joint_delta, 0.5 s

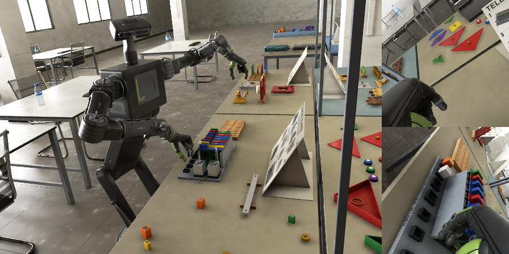R joints 75 54 -106 128 53 -33 -16, 352 -78 89, 36 5 -93, -10 99 1, 35, tips 15 22 124, 23 72 126, 6 71 126, -10 40 66, -21 39 60. L joints 97 96 -72 121 76 -84 44, 379 449 336, 0 -1 -100, -94 -34 0, 35, tips 15 -12 124, 15 -81 126, 6 -43 74, -10 -41 66, -22 -39 59. Torso joints 460. Base. Camera 1171 -1151 756, -55 75 -36, 83 55 -10

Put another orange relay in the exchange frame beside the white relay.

R592668422423872571081501t500500500i500500500m500500500r500500500l500500500 L500500500500499500500499t500500500m500500500r500500500l500500500 B500500500
